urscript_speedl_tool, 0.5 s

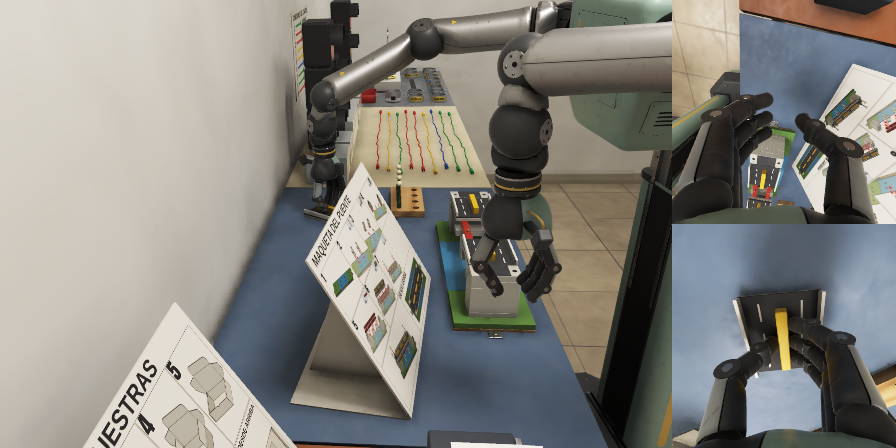R -40 606 1408, 3 100 5, 62 -6 78, 10, tips 0 -15 145, 23 13 147, 0 13 148, -23 13 147. L 242 433 696, 6 100 0, -100 6 -2, 25, tips 0 22 145, 23 -21 147, 0 -21 147, -23 -21 147. Base. Camera 636, -1 43 90, 100 3 0

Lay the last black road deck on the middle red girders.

speedl(in_tool([0.000, 0.000, 0.000, 0.00, 0.00, 0.00]), a=5) # right
rq_move(255) # right
set_thumb([0.000, 0.039, -0.021]) # right
set_index([0.000, -0.018, -0.010]) # right
set_middle([0.000, -0.030, -0.010]) # right
set_ring([0.000, -0.019, -0.009]) # right
speedl(in_tool([0.000, 0.000, 0.000, 0.00, 0.00, 0.00]), a=5) # left
rq_move(203) # left
set_thumb([0.000, 0.000, 0.000]) # left
set_index([0.000, 0.000, 0.000]) # left
set_middle([0.000, 0.000, 0.000]) # left
set_ring([0.000, 0.000, 0.000]) # left
set_base([0.000, 0.000, 0.000])
